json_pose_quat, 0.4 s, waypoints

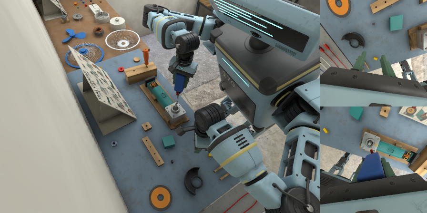R 325 -124 228, 3 4 -100, 65 -76 -1, 43. L 383 156 168, 0 0 -100, -47 -88 0, 42. Base. Camera 662 385 861, -25 -54 -81, -92 39 3
{"right": {"position": [0.325, -0.124, 0.228], "rotation": [0.011, -0.937, -0.347, -0.022], "gripper": 0.043}, "left": {"position": [0.383, 0.156, 0.168], "rotation": [0.000, 0.970, -0.242, 0.000], "gripper": 0.042}, "base": [0.000, 0.000, 0.000]}

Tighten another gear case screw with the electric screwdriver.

{"right": {"position": [0.325, -0.124, 0.225], "rotation": [0.012, -0.937, -0.347, -0.022], "gripper": 0.001}}
